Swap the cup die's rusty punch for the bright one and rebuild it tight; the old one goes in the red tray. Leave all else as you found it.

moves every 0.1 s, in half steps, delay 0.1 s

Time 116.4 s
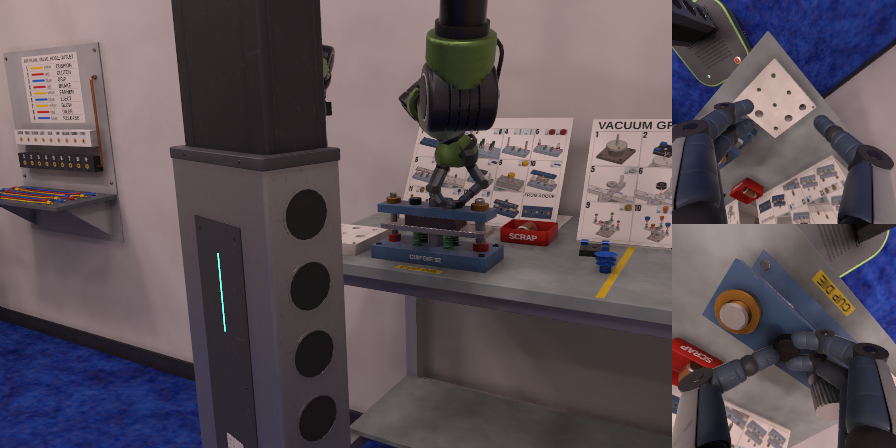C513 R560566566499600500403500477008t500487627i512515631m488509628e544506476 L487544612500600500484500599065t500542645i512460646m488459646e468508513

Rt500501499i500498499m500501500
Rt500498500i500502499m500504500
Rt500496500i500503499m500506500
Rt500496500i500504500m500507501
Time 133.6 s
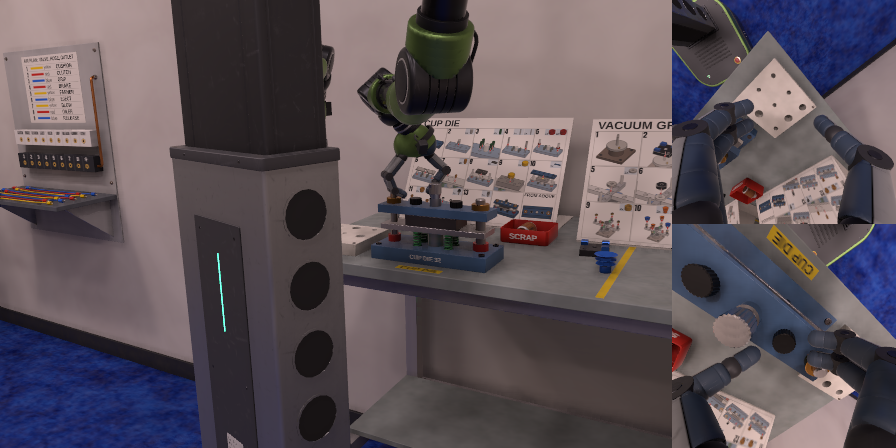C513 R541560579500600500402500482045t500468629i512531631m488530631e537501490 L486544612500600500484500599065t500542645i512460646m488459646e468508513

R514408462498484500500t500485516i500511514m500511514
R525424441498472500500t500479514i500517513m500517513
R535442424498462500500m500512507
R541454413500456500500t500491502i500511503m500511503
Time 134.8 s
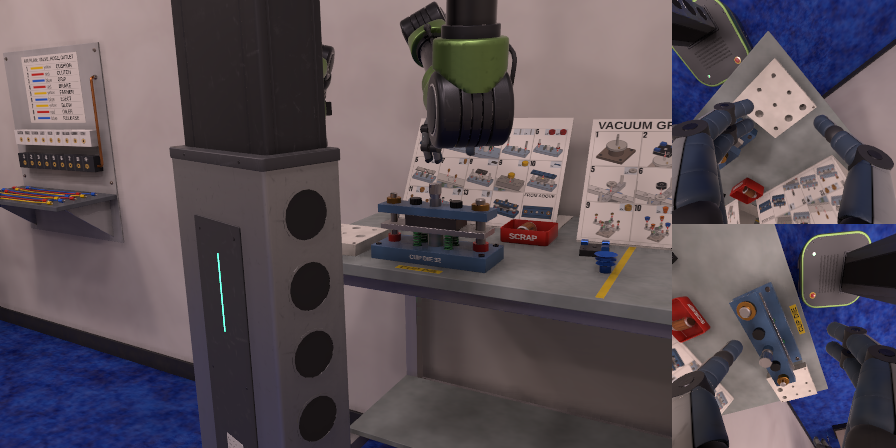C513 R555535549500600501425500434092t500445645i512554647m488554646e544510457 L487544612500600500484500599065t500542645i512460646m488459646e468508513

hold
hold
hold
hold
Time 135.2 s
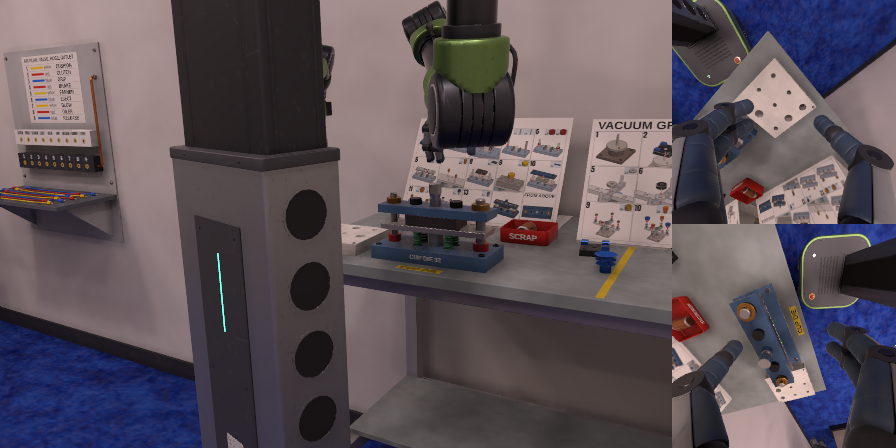C513 R556535548500600500425500433092t500445645i512554647m488554646e544510456 L487544612500600500484500599065t500542645i512460646m488459646e468508513

hold
hold
hold
hold
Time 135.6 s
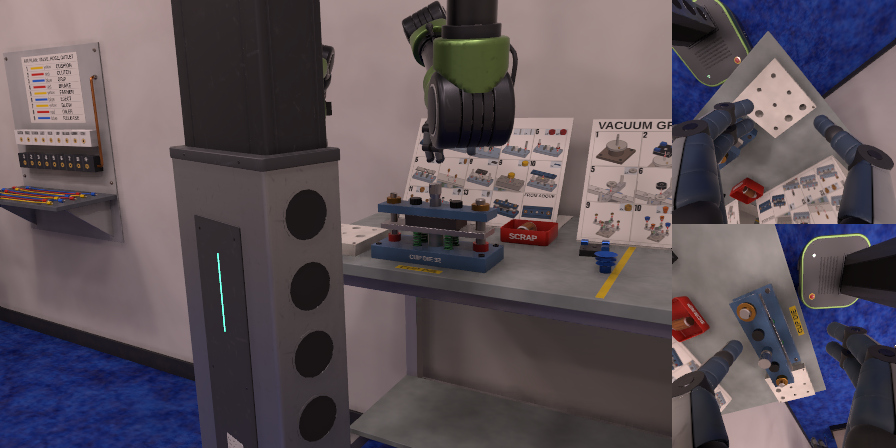C513 R556535548500600500425500434092t500445645i512554647m488554646e544510456 L487544612500600500484500599065t500542645i512460646m488459646e468508513

done
